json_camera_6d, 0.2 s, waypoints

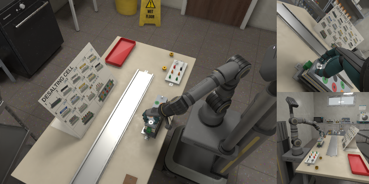R 60 144 1043, -2 61 80, -91 -33 23, 27, tips 12 20 104, 20 59 105, 5 59 105. Base. Camera 1033, 0 -60 -80
{"arm": {"position": [0.060, 0.144, 1.043], "rotation": [-0.404, 0.723, -0.561, -0.915, -0.332, 0.231], "gripper": 0.027, "thumb": [0.012, 0.020, 0.104], "index": [0.020, 0.059, 0.105], "middle": [0.005, 0.059, 0.105]}, "base": [0.000, 0.000, 0.000]}

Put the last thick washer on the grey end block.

{"arm": {"position": [0.065, 0.125, 1.038], "rotation": [-0.404, 0.723, -0.561, -0.915, -0.332, 0.231], "gripper": 0.027, "thumb": [0.013, 0.020, 0.104], "index": [0.020, 0.060, 0.105], "middle": [0.005, 0.059, 0.105]}, "base": [0.000, -0.001, 0.000]}
